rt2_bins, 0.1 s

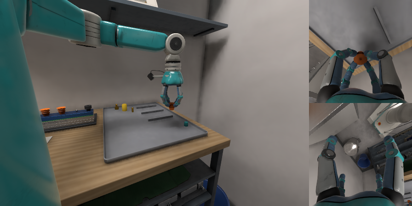R 448 -181 1043, 0 0 -100, 0 100 0, 126, tips 0 -73 123, 72 0 123, 0 72 123, -72 0 123. L 488 378 994, 1 0 -100, 13 99 0, 26, tips 0 20 122, 20 0 122, 0 -20 123, -19 0 123. Base. Head 50 15. Camera 137 71 1118, 62 74 -26, 77 -64 0

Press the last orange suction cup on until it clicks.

0 128 128 128 128 128 128 0 128 128 128 128 128 128 128 128 128 128 128 128 115 142 132 129 128 136 232 128 128 128 129 129 128 128 128 128 127 129 129 128 128 128 128 128
